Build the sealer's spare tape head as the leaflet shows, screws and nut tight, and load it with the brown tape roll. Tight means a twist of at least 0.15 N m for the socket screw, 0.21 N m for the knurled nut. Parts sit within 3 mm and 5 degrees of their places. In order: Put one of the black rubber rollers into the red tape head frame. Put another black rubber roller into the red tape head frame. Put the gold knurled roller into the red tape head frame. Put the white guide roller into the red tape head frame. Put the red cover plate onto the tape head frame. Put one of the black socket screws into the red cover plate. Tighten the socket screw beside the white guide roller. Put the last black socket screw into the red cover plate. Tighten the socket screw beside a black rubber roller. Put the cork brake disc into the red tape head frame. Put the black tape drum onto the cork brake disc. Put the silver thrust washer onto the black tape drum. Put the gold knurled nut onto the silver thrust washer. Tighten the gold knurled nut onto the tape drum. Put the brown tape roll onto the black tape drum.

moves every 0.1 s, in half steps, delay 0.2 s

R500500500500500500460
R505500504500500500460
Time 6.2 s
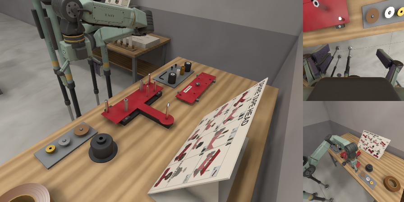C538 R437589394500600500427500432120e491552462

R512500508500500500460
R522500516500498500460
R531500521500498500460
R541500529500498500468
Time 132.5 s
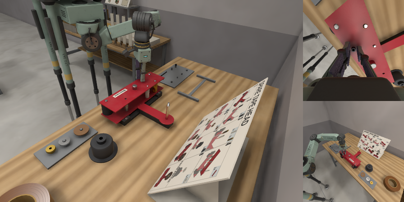C538 R492604431501600501548501412018e501559518

R500500500498438499500
R500500500500438500500
R500500500500440500500
R500500500498438499500
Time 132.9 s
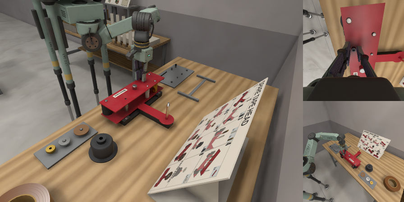C538 R492604431501600501579500438019e499555519

R500498500499440497500
R500500500500440500500
R500500500500438500500
R502500501500438500500
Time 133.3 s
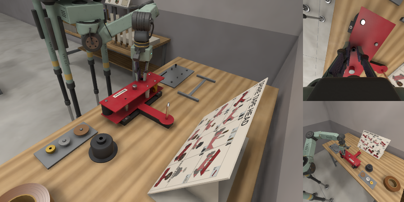C538 R492604431501600501598499480019e497550520

R500500500500500500500
hold
hold
hold
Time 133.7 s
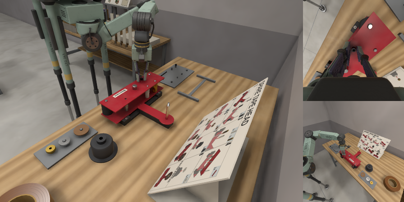C538 R492604431501600502600499498019e495547520

hold
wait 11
Re509516499
Re523546495
Re531566490
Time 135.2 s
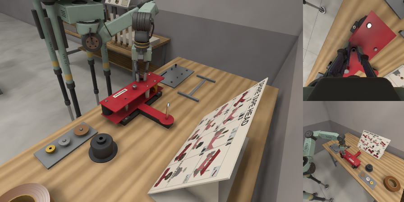C538 R492604431501600501600499498019e496548520

Re531574485
Re527574482
Re523574476
Re520574473
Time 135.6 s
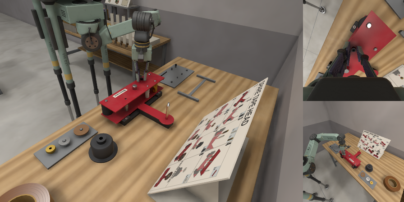C538 R492604431500600501600500498019e501559518

Re517572470
Re512564470
hold
hold
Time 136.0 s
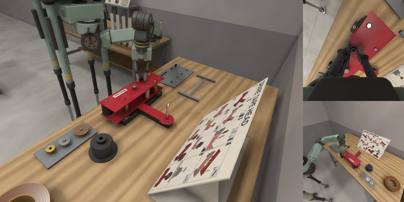C538 R492604431500600501600500498019e506576513

hold
hold
hold
R500500500500490500500
R500500500500474500500
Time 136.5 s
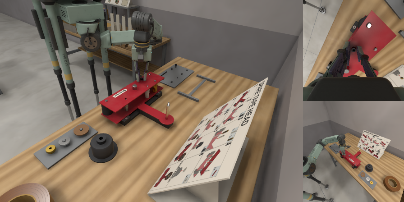C538 R492604431501600501600499498019e506580511

R500500500500460500500
R500500500500466500500
hold
hold
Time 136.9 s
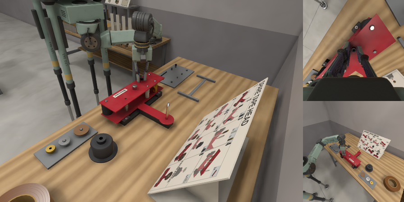C538 R492604431500600502598499519019e506578512

hold
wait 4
R500500500500500500481
hold
hold
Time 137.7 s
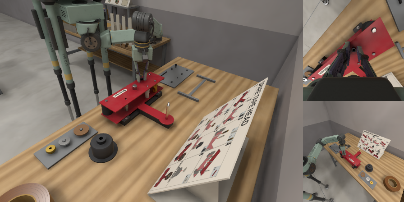C538 R492604431500600502598499522019e506578512

hold
hold
hold
R500500500500500500500
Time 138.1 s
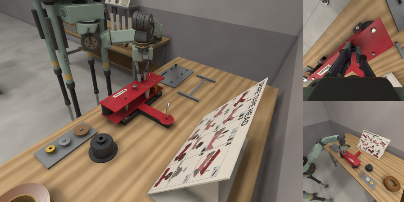C538 R492604431500600502598499522011e506578512

hold
hold
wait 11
R500500500500518500500
R500500500500550500500
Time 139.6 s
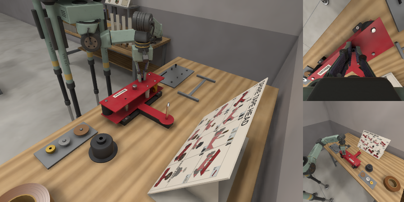C538 R492604431500600502598499522010e506578512

R498500499500572500500
R498500499500576500500
R498500499499578502500
R500500500501578503500
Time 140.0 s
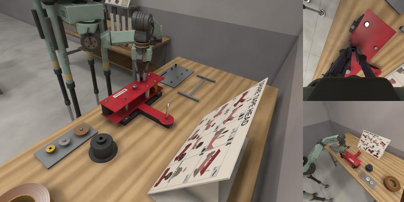C538 R492604431501600501597499475010e506581511

R500500500502578501500
R500500500500580500500
R501500498499580502500
R501500498501580503500
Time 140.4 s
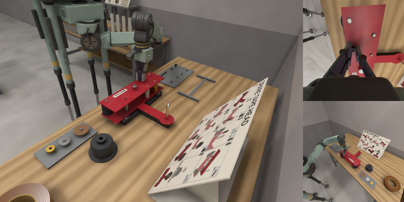C538 R492604431501600501572500431010e507583509

R500500500502580501500
R500500500500580500500
R500500500500578500500
R500500500500578500500
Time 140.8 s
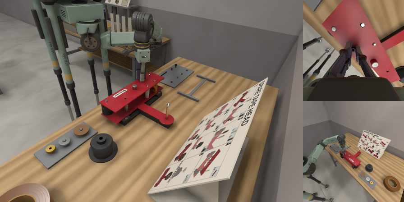C538 R492604431501600501512501401010e507584509

R500500500500578500500
R500500500501578503500
R500500500501580503500
R500500500500580500500
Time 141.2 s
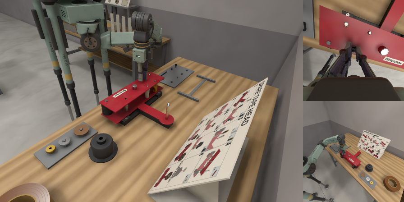C538 R492604431501600501455501411010e507584509

R500500500500578500500
R500500500500580500500
R500500500500580500500
R500500500502562501500
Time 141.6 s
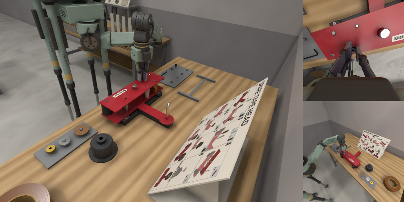C538 R492604431501600501416501445010e507584510

R500500500502528501500
hold
hold
R500500500500500500514
